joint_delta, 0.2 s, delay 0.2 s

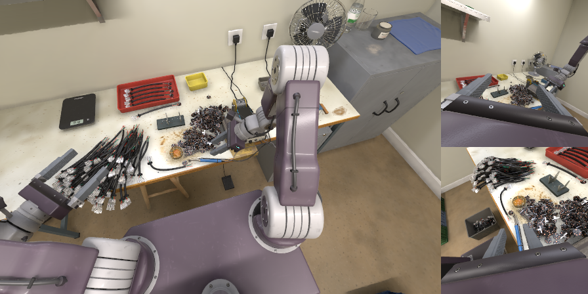R joints 18 46 123 78 44 17, 410 -113 886, 21 64 -74, 95 -31 0, 42. L joints 68 42 130 68 89 6, 354 271 1070, 72 -70 -7, -70 -72 -3, 110. Torso joints 675. Camera 6 -18 1571, 50 -15 -86, -29 -96 0

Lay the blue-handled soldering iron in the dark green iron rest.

R424618453657476392497 L500501499499501500500
